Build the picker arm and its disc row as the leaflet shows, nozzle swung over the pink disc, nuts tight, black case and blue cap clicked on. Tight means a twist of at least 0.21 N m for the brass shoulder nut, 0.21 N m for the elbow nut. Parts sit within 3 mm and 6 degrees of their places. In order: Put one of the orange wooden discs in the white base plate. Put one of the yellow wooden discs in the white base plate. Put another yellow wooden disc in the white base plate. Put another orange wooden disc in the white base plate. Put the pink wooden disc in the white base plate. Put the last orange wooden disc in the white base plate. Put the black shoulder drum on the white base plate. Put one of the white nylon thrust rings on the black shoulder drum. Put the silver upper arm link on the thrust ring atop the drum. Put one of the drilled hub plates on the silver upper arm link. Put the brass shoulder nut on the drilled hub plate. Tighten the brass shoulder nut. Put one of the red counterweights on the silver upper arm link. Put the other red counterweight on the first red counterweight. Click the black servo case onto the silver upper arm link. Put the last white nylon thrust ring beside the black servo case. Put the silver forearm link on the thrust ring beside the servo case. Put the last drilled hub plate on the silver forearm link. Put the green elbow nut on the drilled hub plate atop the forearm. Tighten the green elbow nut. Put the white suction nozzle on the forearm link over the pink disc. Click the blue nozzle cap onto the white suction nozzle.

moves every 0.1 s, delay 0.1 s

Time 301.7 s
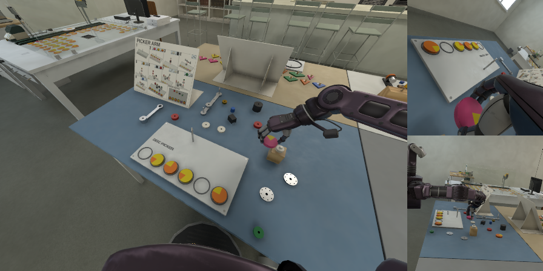C550 R559595325501600500401501517044t513510604i520567605m505567605r492535547l482535543e608538265

R447501474500483501500
R447500473499483500500e485494522
R446500473500483500500e481492525
R447500473500484501500e476492528
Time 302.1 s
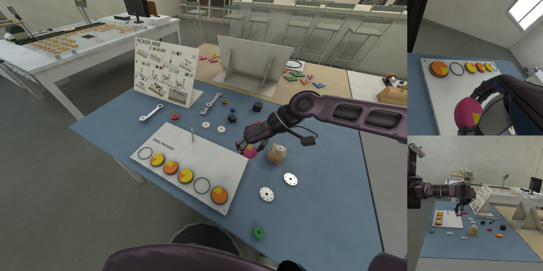C550 R535595312501600500401501490044t513510604i520567605m505567605r492536547l482535543e603536272

R447502473499484501500
R448504474499483501500
R449512475500483501500
R453520477500484501500e461506533
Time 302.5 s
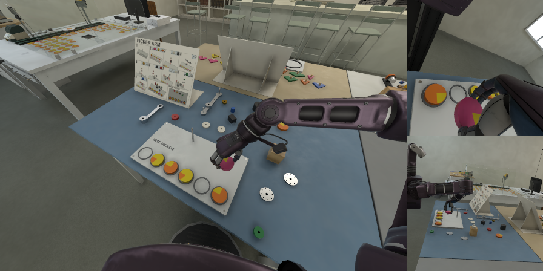C550 R515596301501600500406501467044t513510604i520567605m505567605r492536547l482535543e592533284

R463529480500485500500
R474534487500487500500
R485533492500491501500
R493527496500494501500
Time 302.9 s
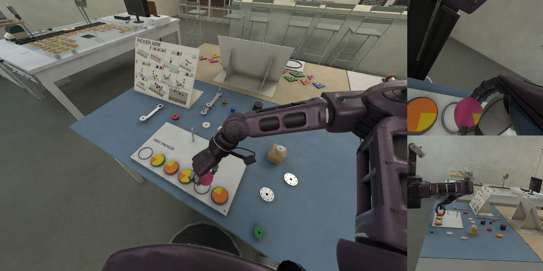C550 R501605294501600500414501450044t513510604i520567605m505567605r492536547l482535543e578538296

R498515498
hold
hold
hold
